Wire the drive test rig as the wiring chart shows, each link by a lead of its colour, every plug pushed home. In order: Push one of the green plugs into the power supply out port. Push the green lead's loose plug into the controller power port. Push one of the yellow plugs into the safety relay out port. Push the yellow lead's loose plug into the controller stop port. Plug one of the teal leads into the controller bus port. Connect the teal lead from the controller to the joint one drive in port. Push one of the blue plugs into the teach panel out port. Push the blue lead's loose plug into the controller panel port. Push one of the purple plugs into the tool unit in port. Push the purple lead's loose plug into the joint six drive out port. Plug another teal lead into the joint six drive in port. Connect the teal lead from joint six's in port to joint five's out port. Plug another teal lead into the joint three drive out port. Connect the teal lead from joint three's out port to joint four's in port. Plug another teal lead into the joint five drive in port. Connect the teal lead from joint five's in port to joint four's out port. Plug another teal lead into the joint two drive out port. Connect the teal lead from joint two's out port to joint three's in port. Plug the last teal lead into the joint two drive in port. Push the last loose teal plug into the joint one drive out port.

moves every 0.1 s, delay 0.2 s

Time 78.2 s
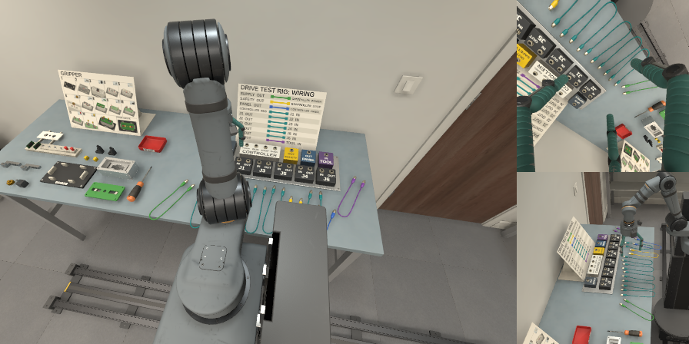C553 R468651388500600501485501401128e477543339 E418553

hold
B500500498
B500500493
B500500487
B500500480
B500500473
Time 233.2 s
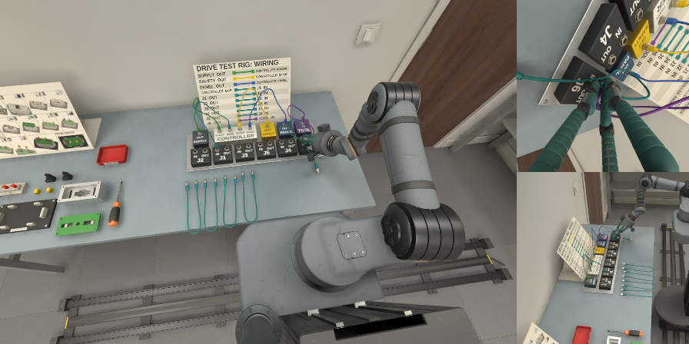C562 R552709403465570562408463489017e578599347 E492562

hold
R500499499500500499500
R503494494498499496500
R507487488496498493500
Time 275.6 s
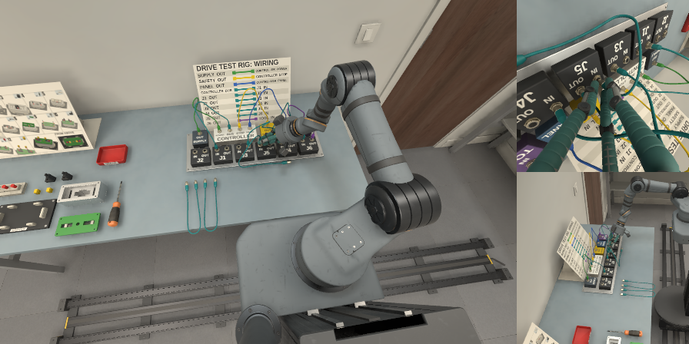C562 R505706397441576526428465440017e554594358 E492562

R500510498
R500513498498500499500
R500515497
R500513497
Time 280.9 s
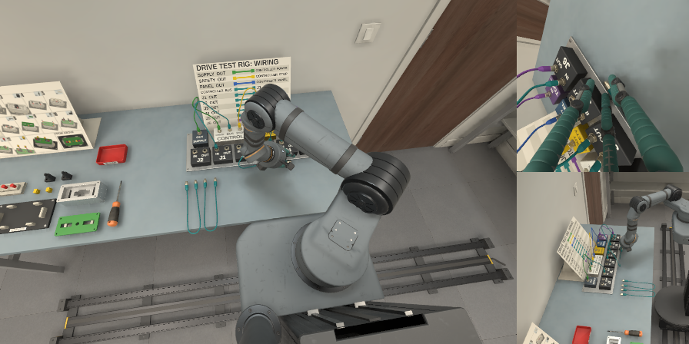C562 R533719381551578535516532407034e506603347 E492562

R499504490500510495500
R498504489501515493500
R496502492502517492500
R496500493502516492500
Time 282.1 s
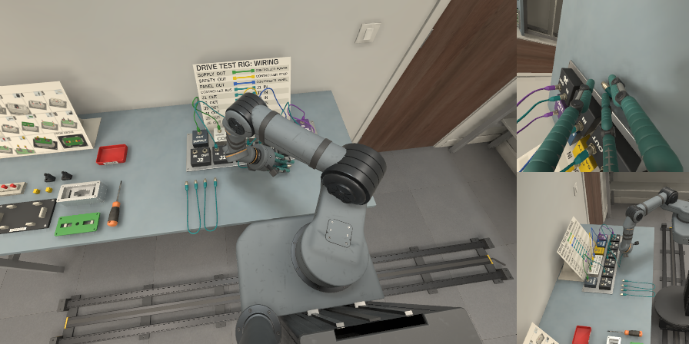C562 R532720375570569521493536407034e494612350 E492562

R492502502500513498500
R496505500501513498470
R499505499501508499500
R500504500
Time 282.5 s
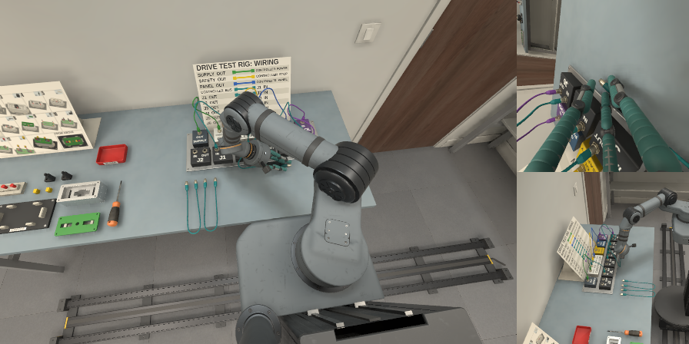C562 R529720376574567510478537410029e492615354 E492562

R500502500
hold
hold
R500492500501501505500
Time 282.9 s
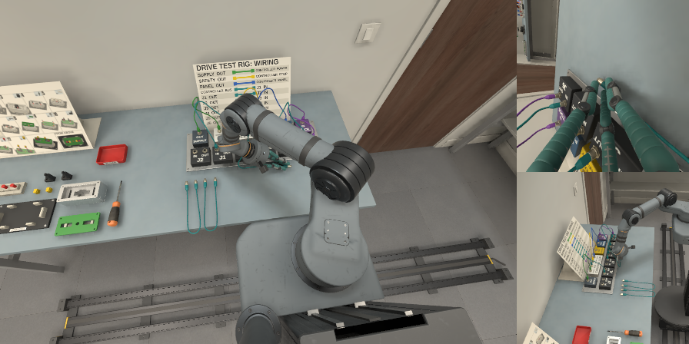C562 R529721376575566507475538411017e492618356 E492562

R500483499503503509500
R503476500505506515500
R506472503507508520500
R509473508508511525500
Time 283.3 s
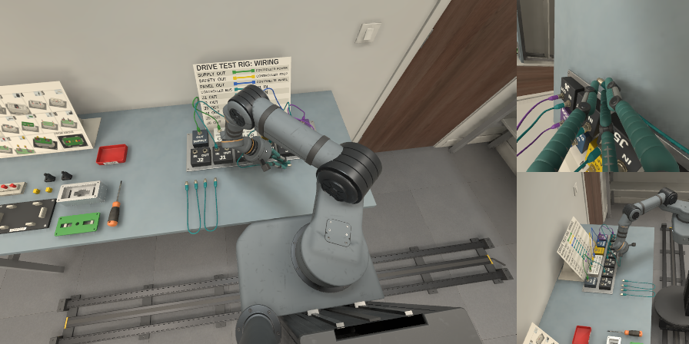C562 R529716376568573508469538413017e495610355 E492562

R511475512509512528500
R512478514509513530500
R511480515509513531500
R511483517509512531500
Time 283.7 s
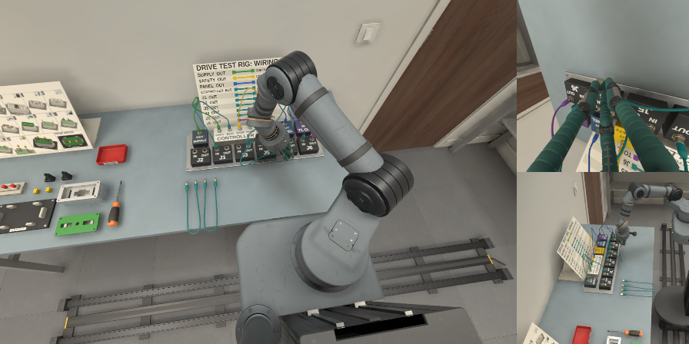C562 R532704380537592511442532425017e518586352 E492562

R511487519510512531500
R513493522511512530500
R513498524511512529500
R509503525510511528500
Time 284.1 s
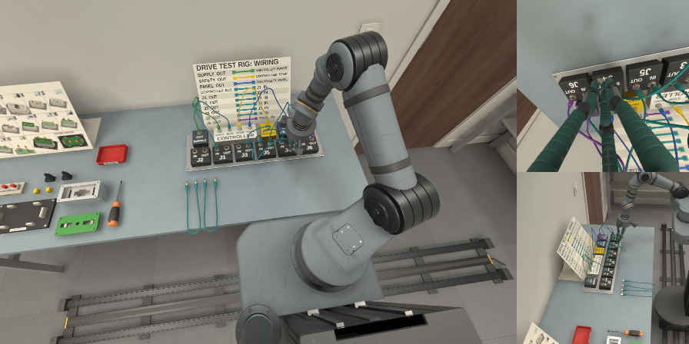C562 R537697388495597523419509442016e547572348 E492562

R506507523509510527500
R503509519508509523500
R500509515507507518500
R497509510504504512500
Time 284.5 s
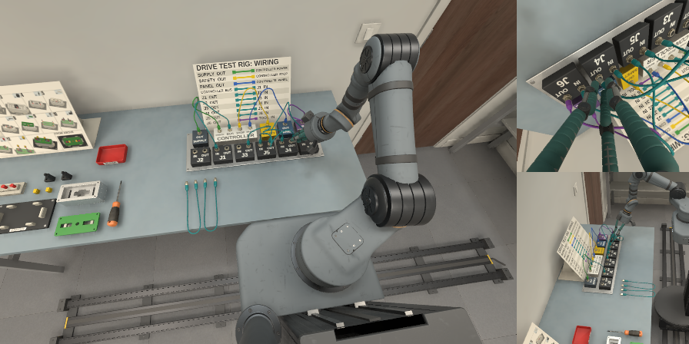C562 R541699397463584539412482455016e567577356 E492562

R496508506502502506500
R497504503501501502500
hold
hold
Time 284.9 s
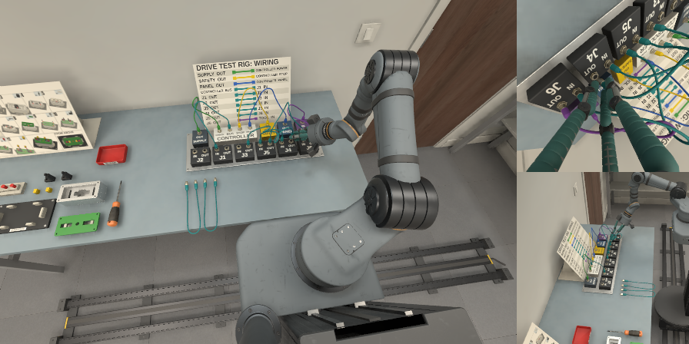C562 R540703401453576545414471459016e575588359 E492562

hold
R501504500502500501500
R501506500503500502500
R501506500
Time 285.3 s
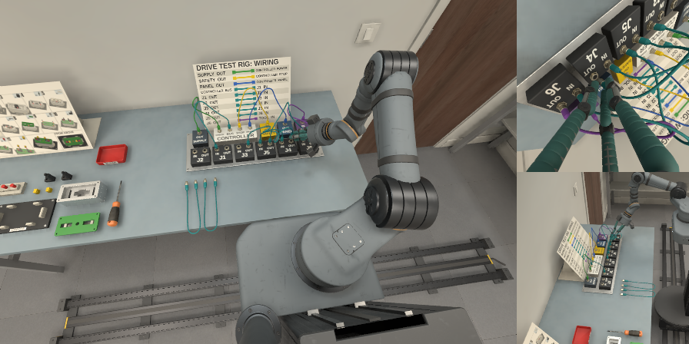C562 R540703401453575546414471459016e575588359 E492562

R501505500
R500505500
R500505500
R500507500
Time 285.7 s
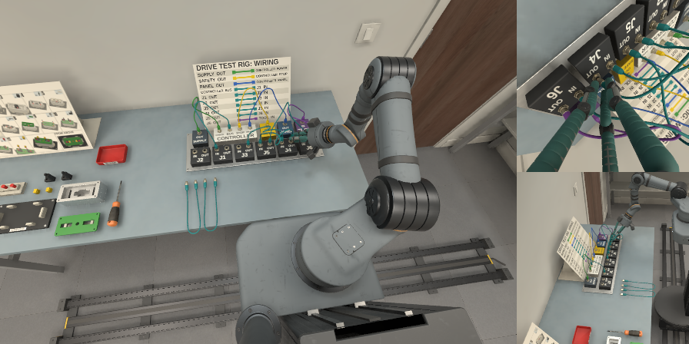C562 R540705401451573548414470458016e576592360 E492562

R500510499499500500500
R500513498
R500515497497501499500
R500513497
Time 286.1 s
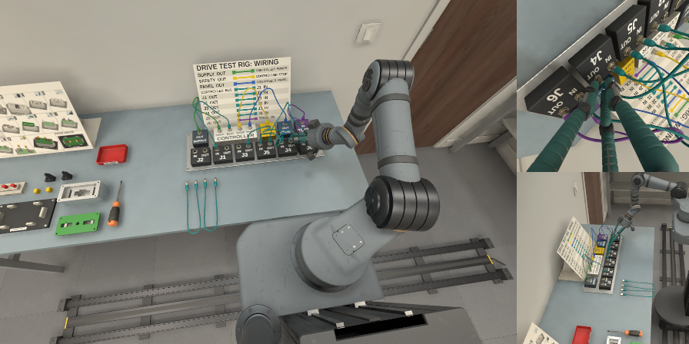C562 R540707402451572548415470457016e576594361 E492562

R500510497
R499506499
R499502501498500499500
hold
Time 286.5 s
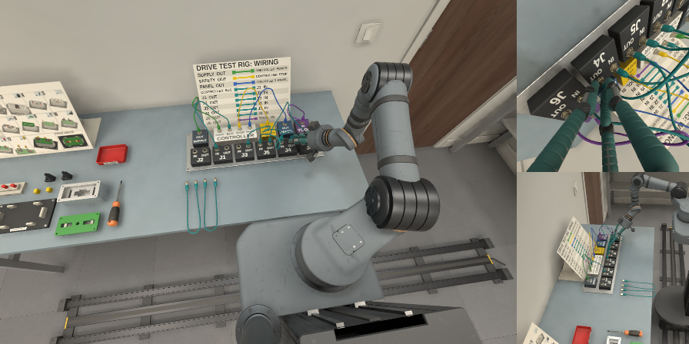C562 R540708401451572549414470458016e576596361 E492562

hold
R499501501
R499499501500500499512
hold
hold
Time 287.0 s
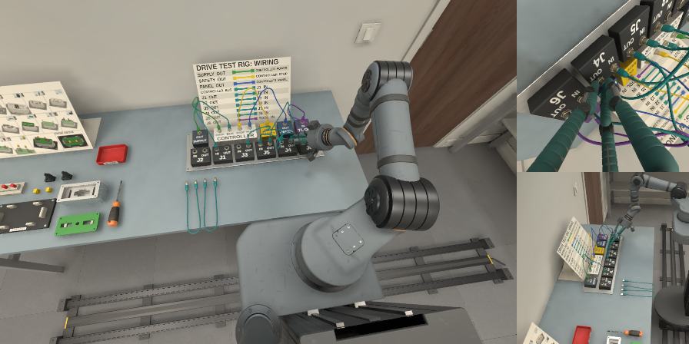C562 R540708401451573548414470458016e576595361 E492562

hold
R501499499500500500503
R505494494501498499500
R509489488502495497500
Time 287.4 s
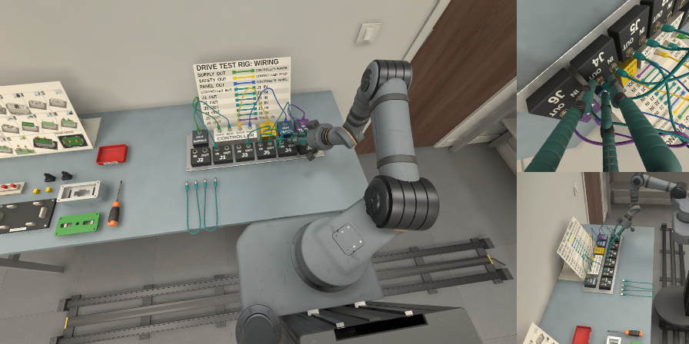C562 R540708401452573548414471458028e576595361 E492562

R509485481505491494500
R508484475507486490500
R504488472509482487500
R500492470510479484500
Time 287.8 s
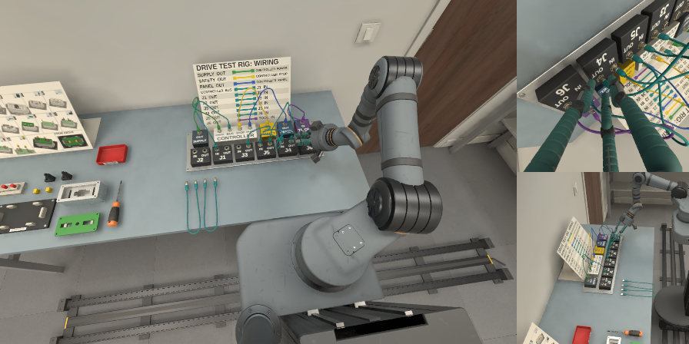C562 R542704398452574547415475453030e578590357 E492562

R498495469511477481500
R496497468512476480500
R495498470511476480500
R495497472511476480500
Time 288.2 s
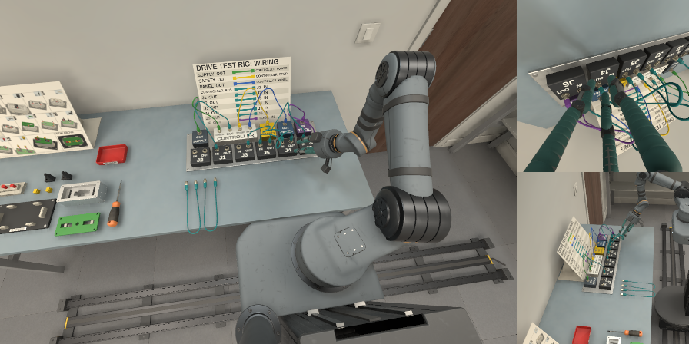C562 R544699383456578545433506426030e576582350 E492562

R493498475511476479500
R490499479511477479500
R485501484511478479500
R481502489511478478500
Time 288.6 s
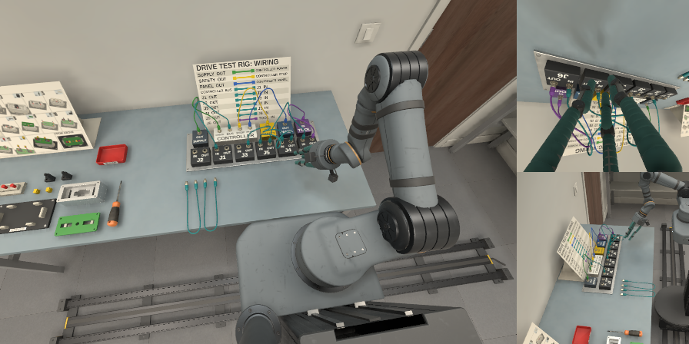C562 R541698371465582545470536412030e566578344 E492562

R478503492511477478500
R476503493511478478500
R477504491511479478500e455506466
R479506488512478478500e459510462
